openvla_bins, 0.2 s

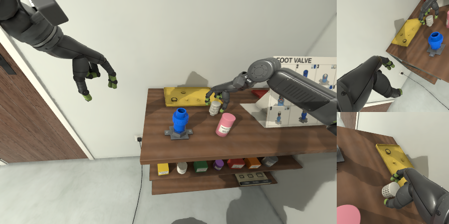R 222 -29 535, -3 79 62, -60 -51 62, 60, tips 15 10 125, 24 84 125, 6 84 125, -10 40 66, -22 39 59. L -198 -66 329, -4 79 62, -38 56 -73, 70, tips 15 -5 125, 24 -89 126, 6 -90 125, -10 -40 66, -21 -39 59. Base. Head -8 22. Camera 1192, 4 -79 -62

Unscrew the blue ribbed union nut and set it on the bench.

129 121 123 128 128 128 164 128 127 128 128 129 128 128 129 128 128 128 128 128 128 128 128 128 128 128 128 128 186 128 128 128 128 128 128 128 128 128 128 128 128 128 128 128 128 128 128 128 128
